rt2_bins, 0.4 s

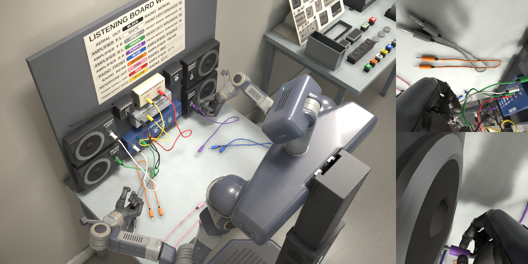R 617 -203 103, 46 89 -3, -6 0 -100, 1, tips 15 35 106, 19 56 109, 6 45 62, -10 43 56, -22 42 51. L 466 270 164, 45 -86 25, 11 34 93, 12, tips 18 -28 106, 18 -67 108, 7 -44 74, -10 -40 66, -21 -39 59. Base. Camera -272 718 1571, 42 -45 -79, -71 -70 2

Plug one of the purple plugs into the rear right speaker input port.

0 137 127 129 128 128 128 255 128 128 128 128 128 128 128 128 128 128 128 128 128 128 128 128 128 128 128 128 128 223 128 128 128 128 128 128 128 128 128 128 128 128 128 128 128 128 128 128
